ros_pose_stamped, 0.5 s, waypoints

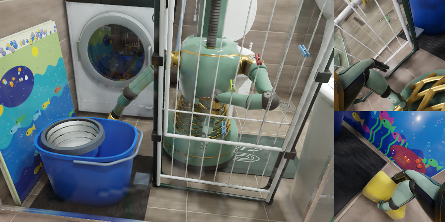R 51 -548 22, 16 -2 -99, 0 -100 2, 46, tips 12 10 105, 18 68 106, 3 68 106. L 222 0 230, -35 -6 -93, -94 8 35, 81, tips 13 10 103, 18 -89 104, 3 -89 105. Camera 1219 -108 895, -88 -5 -48, -9 99 5
right_pose: {position: {x: 0.0506, y: -0.5476, z: 0.0218}, orientation: {x: 0.997, y: -0.001, z: 0.079, w: 0.009}}
right_gripper: {position: 0.0455}
right_thumb: {thumb_x: 0.0123, thumb_y: 0.0095, thumb_z: 0.1048}
right_index: {index_x: 0.0176, index_y: 0.0678, index_z: 0.1057}
right_middle: {middle_x: 0.0035, middle_y: 0.0676, middle_z: 0.1057}
left_pose: {position: {x: 0.2215, y: 0.0002, z: 0.2296}, orientation: {x: 0.672, y: -0.719, z: -0.098, w: 0.152}}
left_gripper: {position: 0.0806}
left_thumb: {thumb_x: 0.0127, thumb_y: 0.0103, thumb_z: 0.1033}
left_index: {index_x: 0.0178, index_y: -0.0890, index_z: 0.1043}
left_middle: {middle_x: 0.0035, middle_y: -0.0895, middle_z: 0.1053}

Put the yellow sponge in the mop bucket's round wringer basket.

right_pose: {position: {x: 0.0614, y: -0.5523, z: 0.0629}, orientation: {x: 0.995, y: 0.047, z: 0.082, w: 0.025}}
right_gripper: {position: 0.0277}
right_thumb: {thumb_x: 0.0124, thumb_y: 0.0130, thumb_z: 0.1047}
right_index: {index_x: 0.0175, index_y: 0.0623, index_z: 0.1048}
right_middle: {middle_x: 0.0035, middle_y: 0.0640, middle_z: 0.1048}
left_pose: {position: {x: 0.2215, y: 0.0002, z: 0.2295}, orientation: {x: 0.672, y: -0.718, z: -0.098, w: 0.152}}
